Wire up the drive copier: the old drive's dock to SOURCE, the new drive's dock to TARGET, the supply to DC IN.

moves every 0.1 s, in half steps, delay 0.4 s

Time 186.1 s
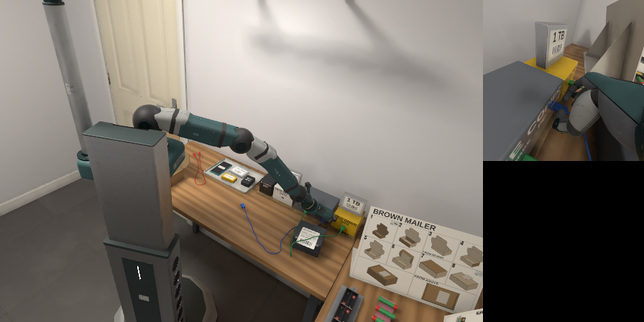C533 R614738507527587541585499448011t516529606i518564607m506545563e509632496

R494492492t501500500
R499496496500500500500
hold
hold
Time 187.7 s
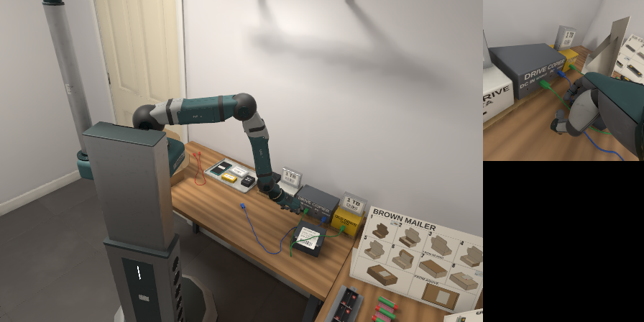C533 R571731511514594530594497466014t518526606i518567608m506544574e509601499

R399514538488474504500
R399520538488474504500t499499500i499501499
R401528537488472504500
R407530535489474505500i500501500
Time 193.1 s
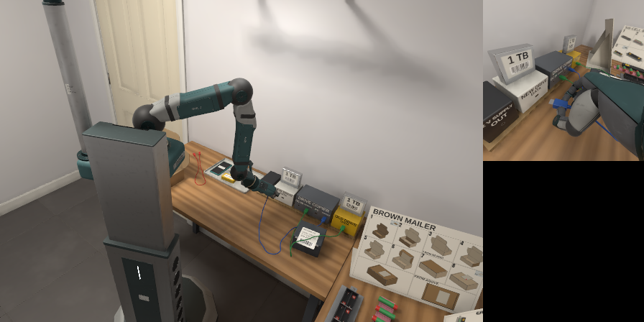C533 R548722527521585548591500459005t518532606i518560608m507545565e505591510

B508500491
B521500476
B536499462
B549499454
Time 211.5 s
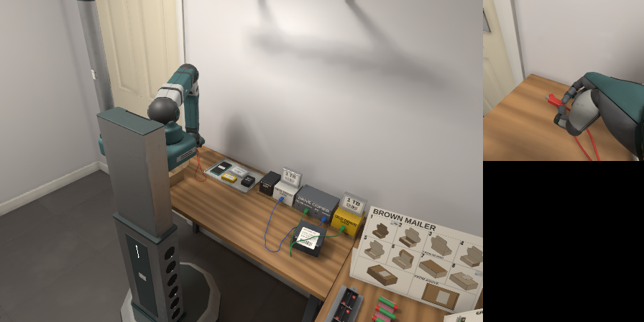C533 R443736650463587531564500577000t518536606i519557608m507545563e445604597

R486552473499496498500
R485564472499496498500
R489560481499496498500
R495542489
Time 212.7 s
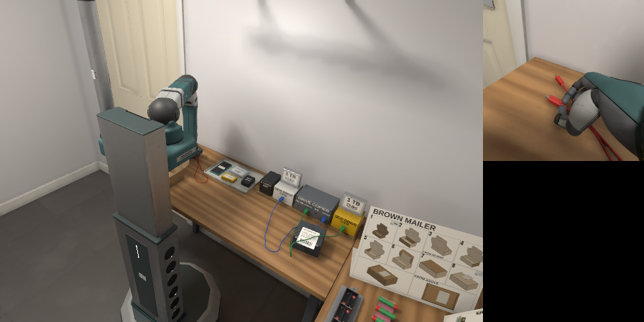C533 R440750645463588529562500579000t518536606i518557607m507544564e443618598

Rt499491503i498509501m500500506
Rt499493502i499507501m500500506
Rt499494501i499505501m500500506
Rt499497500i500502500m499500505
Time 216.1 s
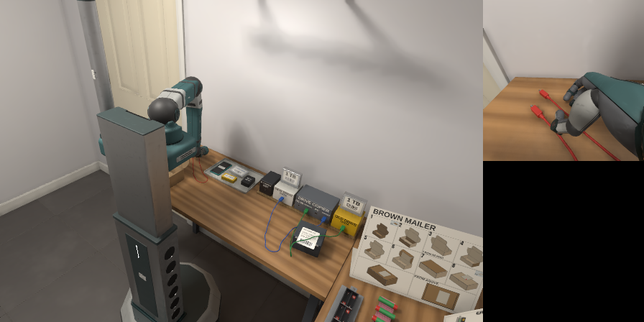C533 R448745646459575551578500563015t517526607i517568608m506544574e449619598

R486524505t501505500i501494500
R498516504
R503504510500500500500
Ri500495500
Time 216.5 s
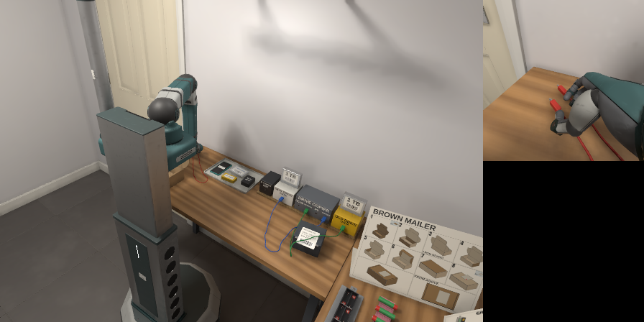C533 R439747650460584536566500575016t517525607i517568608m506544574e442617599

R501504504i500495500
R500504500t499502500i500495500
R500502497t499504500
R500496497t499503500i500499500
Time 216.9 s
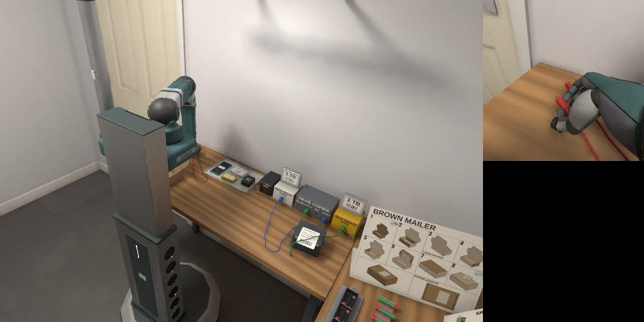C533 R437750652461587531562500579009t518529607i518563608m506544574e441620599

R502486499t500506497i501494497m500500499
R502472499t501511494i502489494m500500497
R504460495t501508496i502490495
R507452493500502500500t500506498i501493497m500500497
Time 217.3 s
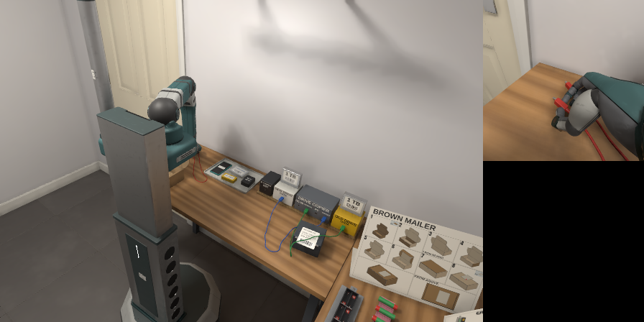C533 R437750653461587531562500579005t518531607i518558608m506544574e441620599

R507446493t500505498i501494497m500500497
R506454495t501505498m500500497
R504468495t501504498i501495497m500500497
R502484499m500500497
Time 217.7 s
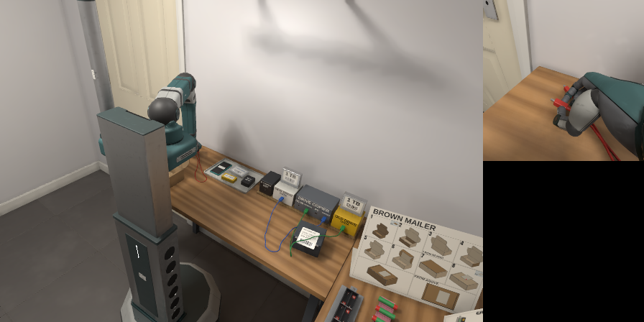C533 R437746652461587531562500579002t518534606i518557608m507544572e441615599

R500494500t501503498m500500497
Rt500503498m500500497
Ri501496498m500500497
R505496496500502500500m500501498
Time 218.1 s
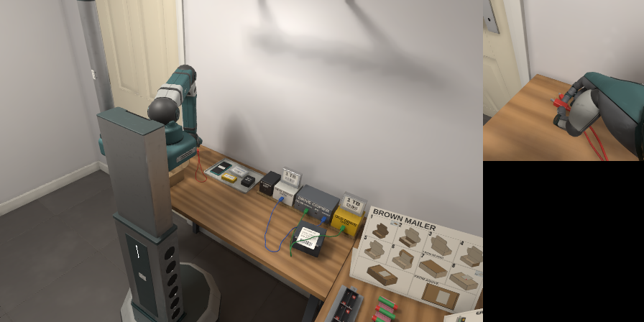C533 R439737651461587531563500578001t518534606i518557608m507544569e442606598

R532476477500508503500t500502499
R564456456500516503500
R582444443500520503500
R583442438498522501500t501503498
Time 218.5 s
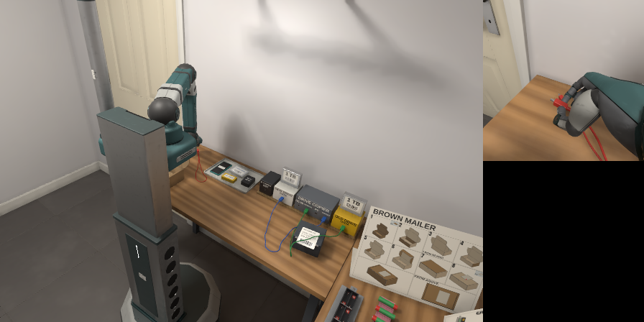C533 R439736651461587531563500578001t518534606i518557608m507544565e442605598

R580446433498522501500t501504498i501495497
R577450425497524502500i501494497m500500499
R570456415498524504500t500505497i501493496
R563462406498524504500t500506497
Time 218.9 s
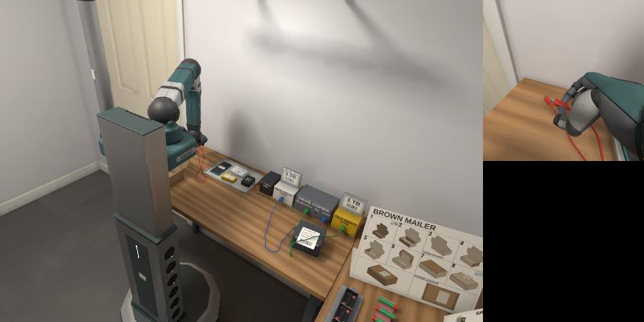C533 R449728644464586535570501571002t518534606i519557608m507545564e449597595

R554472397498524504500i501492496
R546478393498526504500t501506497
R541482389498526504500
R540484388498528504500
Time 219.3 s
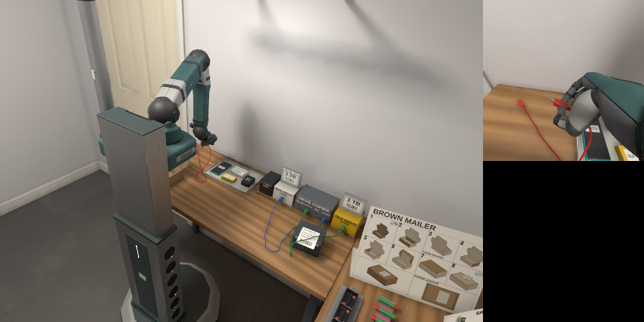C533 R465718629468586539581503559002t518534606i519557608m507545563e460585588

R544488390498532504500
R552492394498536504500
R567498405499538506500
R581504414499542506500
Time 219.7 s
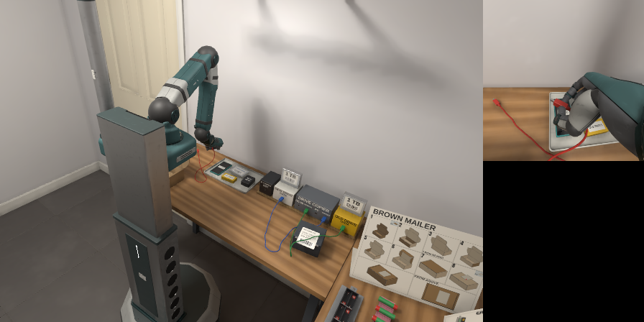C533 R474712608473586544590506544002t518534606i518557608m507545563e470580581

R583510413499542506500
R578514407499542506500
R568518399499544506500
R563520396499544506500
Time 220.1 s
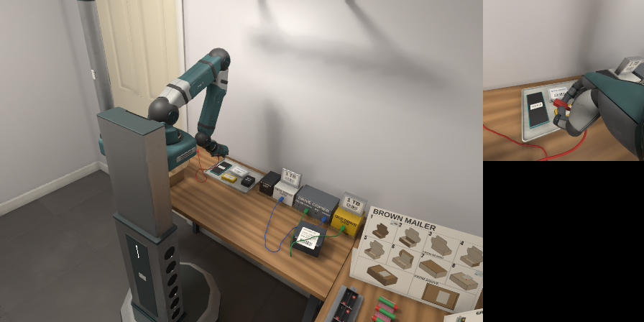C533 R485710587481585549597509521002t518534606i518557608m507545563e484580572

R562522398499542506500
R567528405501540504500
R578536424501536504500
R593546445501530504500
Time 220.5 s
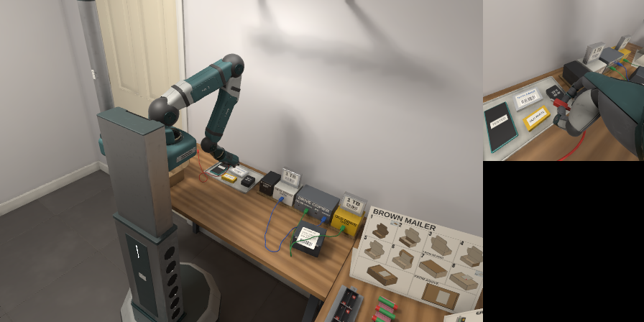C533 R500713569493585552599514491002t518534606i518557608m507545563e499582557

R602554463501524504500
R602560478501518504500
R592568490501510504500
R577574501500506503500
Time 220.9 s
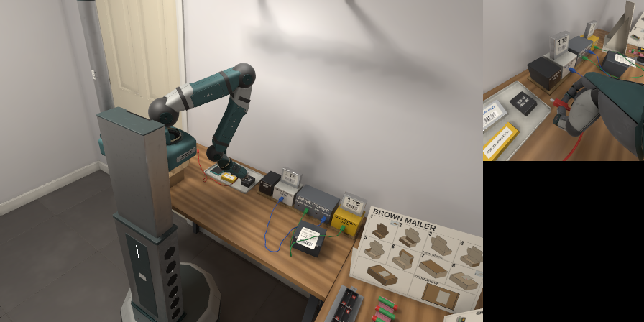C533 R514718552505584553592518464002t518534606i518557608m507545563e509586540

R548562505
R524542505500500500500
R507520503
R503508500499498498500t500503498i501495497
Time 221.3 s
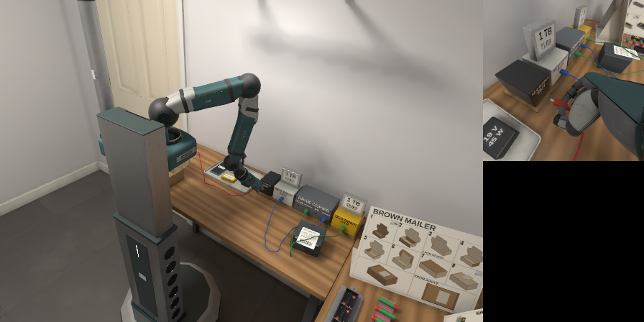C533 R532729548509584554586521453002t518534606i518557608m507545563e514595533

R500504500t500501499i501497498
R500502500m500500501
Rm500500502
hold
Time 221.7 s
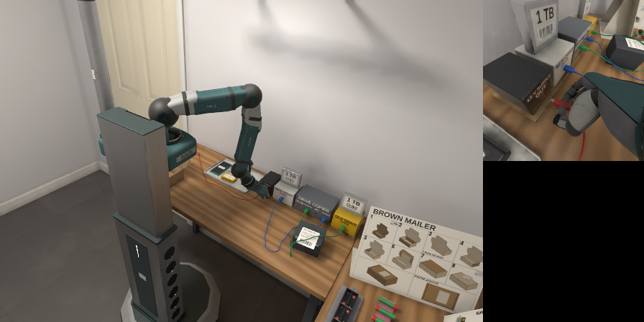C533 R541740549508584554585522452002t518534606i518557608m507545563e516604534

Rt500502499i501496498
hold
Ri500496498
hold
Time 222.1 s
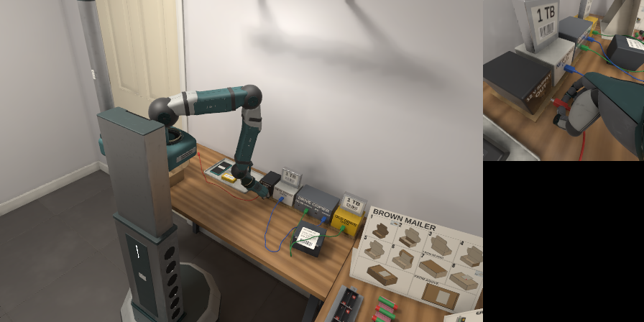C533 R541741549508584553585522453002t518534606i519557608m507545564e516604534

R501500502501500502500
R504498509500502510500
R509498516500504517500
R509498516501504514500
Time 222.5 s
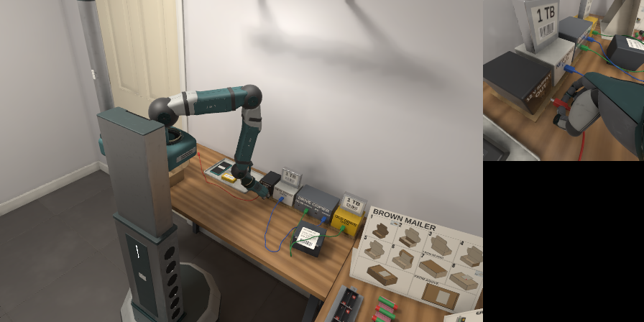C533 R541741549508584553585522453002t518534606i519557608m507545565e516604534

R508498511
Rm500500499
R502500503500500500500
hold
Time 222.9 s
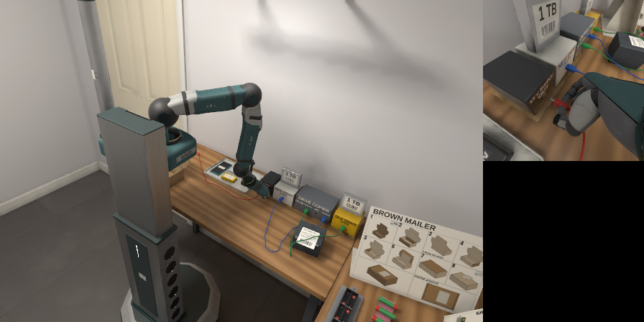C533 R542741551504584554583527452002t518534606i518557608m507545565e516602535

hold
hold
R500500500499498498500
R501500502497496500500
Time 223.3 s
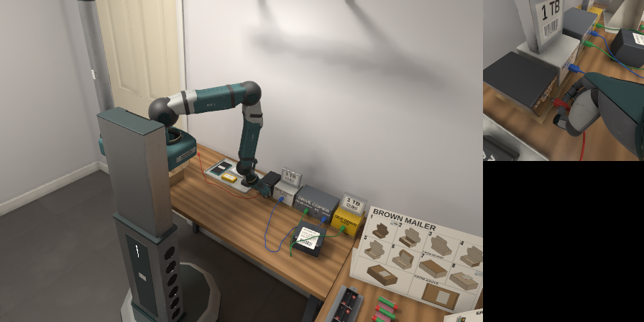C533 R543740552502584554582530451002t518534606i518557608m507545564e515601535

hold
R502498503
R502500503
R504500505
R504500505500500500500
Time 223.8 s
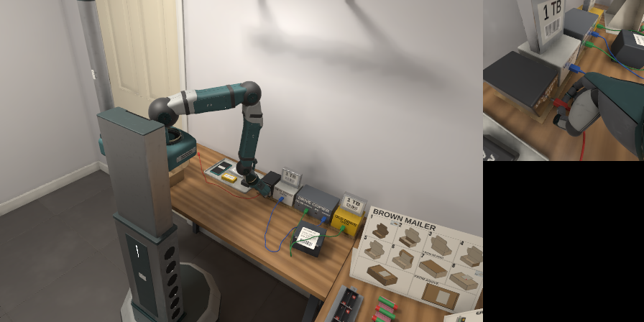C533 R543741553501585553583529452002t518534606i518557608m507545564e515601536

R504500505
hold
hold
Rt500503498i501495497
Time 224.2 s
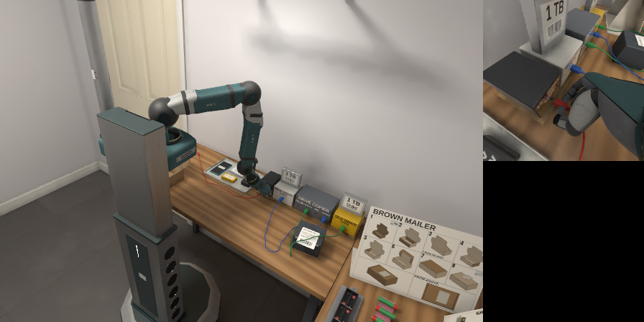C533 R543741553501585553583529453002t518534606i518557608m507545564e515601536

Rt500504498i501494497
Rt500505497i501493496m500500499
Rt500506497
Rt501508495i502490494
R500500500502500496500t501513493i503486491
R500500500504502492500t501515492i503485490
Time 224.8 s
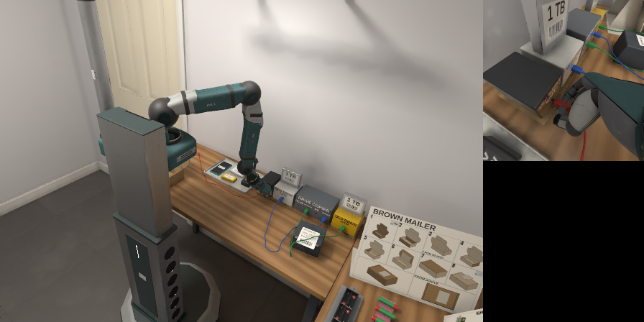C533 R543741554501584553583529453002t518534606i518557608m507545564e515601536

R502500503t501514493i503485491
R505500506t501512494i502487492
R504498509t501513493i502485491
R505498511t502514492i502483490
R507498513t502515492i501482489
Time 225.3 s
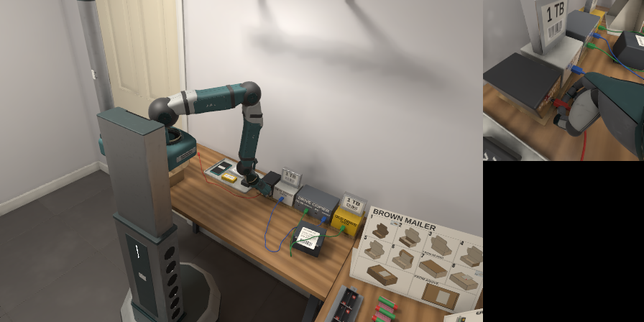C533 R544741554503584554584528452002t518534606i519557608m507545563e515602536

R507500513
R508500511500498500500t503515492
R508500511
R505498506
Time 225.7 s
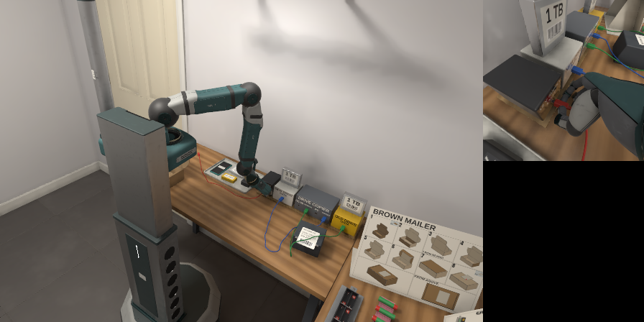C533 R544741554504583555583528452001t516535606i520557609m507545563e515603537

R501498502
R500500500
R500500500
hold
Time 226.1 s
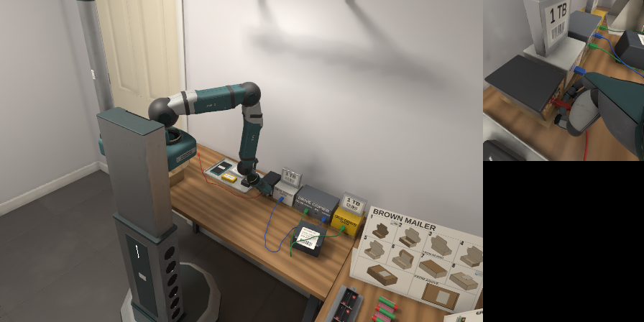C533 R545741556504583555583528453001t516535606i519558609m507545563e515603537

hold
Rt502508496i502490494
Rt500501500i500499500
Rt500498500i500502500
Rt499495502i499504500
R500500500t500494501i499507499m500499503
Rt501496500m500499506
Rt501500499i499503499
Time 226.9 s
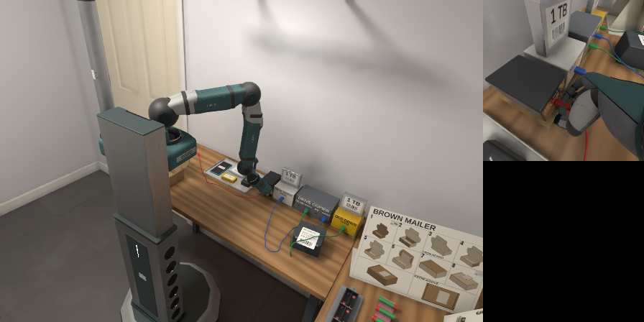C533 R545741556504583555584528453001t517535606i519558609m507545563e515603537

Ri500500499m500500506
Rm500500506
R498500497i500499500
R498492494500502500500
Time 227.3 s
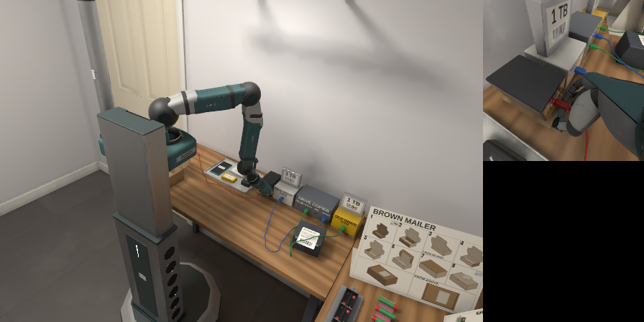C533 R545741556504583555584528453010t517529607i518564608m507544566e515603537

R501478492
R501466487500504500500
R494462482500504500500
R487460472500506500500
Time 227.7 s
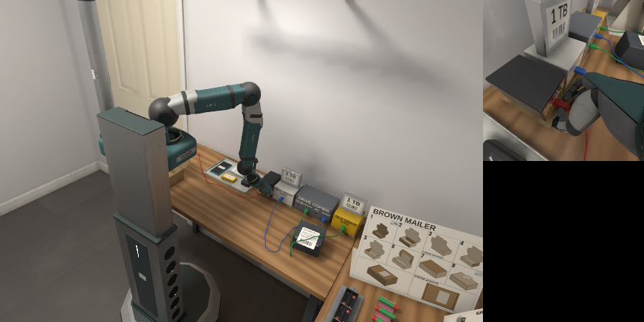C533 R545741556504583555584528453008t517530607i518564608m507543573e515603537

R480460465500508500500
R478466466500508500500
R482474476
R489484485500502500500
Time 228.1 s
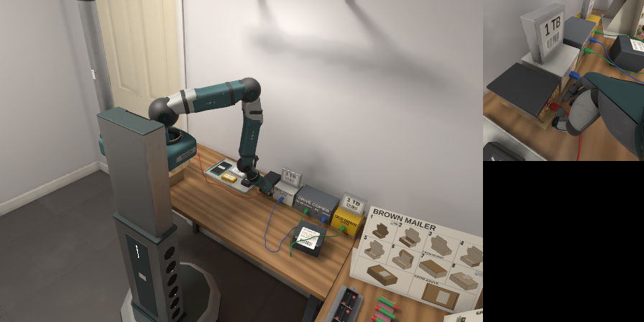C533 R544735553505583555583528451008t517530607i518564608m507544574e514597535

R495492494500502500500
R498498497
hold
hold
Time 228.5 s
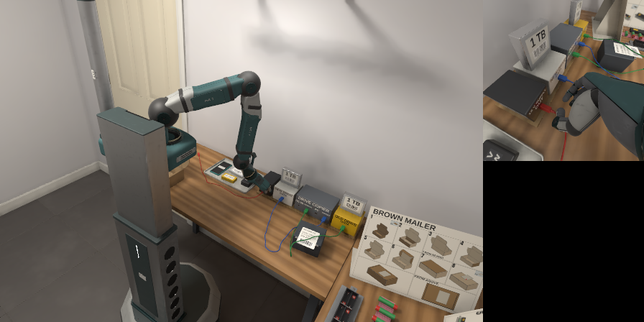C533 R541728546508583555580528447008t517530607i518564608m507544574e513590531

hold
R471496535498486497500t500497500i500502500
R442490569498472494500t500495500i500504500
R424488589497464492500
